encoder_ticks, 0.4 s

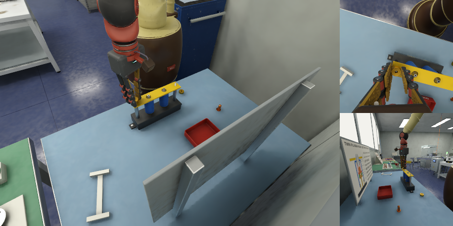R joints 45 12 31 96 0 40 125, 410 -374 971, 0 0 -100, -19 98 0, 23. Torso joints 258. Camera 785 -570 1377, -46 45 -76, 67 74 4
2555,2190,2404,3144,2046,2503,3466,23,258

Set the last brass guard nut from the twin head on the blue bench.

2554,2189,2404,3143,2045,2502,2908,14,258
